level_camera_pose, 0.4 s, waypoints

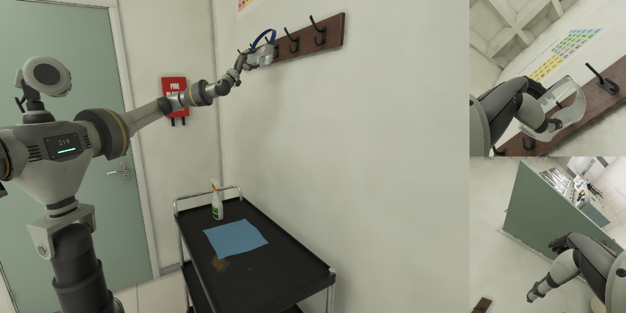R -461 -180 295, 86 -8 50, 51 11 -85, 81, tips 13 -10 103, 18 89 104, 3 89 105, -11 90 102, -24 88 86. L 105 -158 1085, 93 -12 35, 11 99 5, 39, tips 13 -11 105, 18 -65 105, 3 -60 105, -10 -66 102, -23 -73 91. Camera 1500, -1 26 97, 100 5 0
R385455324586492550551511415081t500500500i500500500m500500500r500500500l500500500 L526460521593488535511599505039t500500500i500500500m500500500r500500500l500500500

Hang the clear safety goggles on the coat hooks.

L535469525591475534523597511025t501466490i500520496m500508498r500504500l499503501
